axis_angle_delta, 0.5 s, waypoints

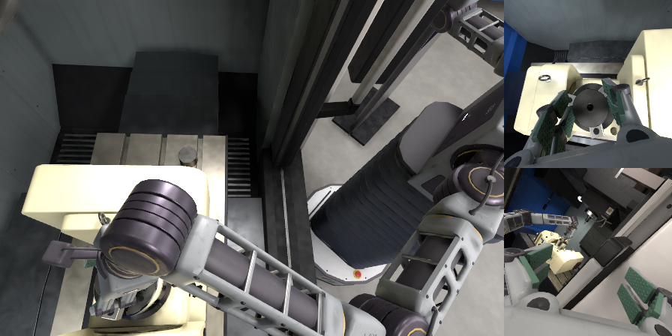R 343 -31 626, 27 96 -7, 90 -23 38, 112. L 430 853 377, 22 45 -87, 90 -44 0, 58. Camera 283 745 865, 22 -36 -90, -73 -68 10

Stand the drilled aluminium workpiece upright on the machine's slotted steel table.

right position: 0.0 -0.1 0.0; rotation: 0.80 -0.59 0.04 0.1
left position: 0.0 -0.2 2.4; rotation: 0.86 -0.43 0.28 0.2; gripper: 4.8
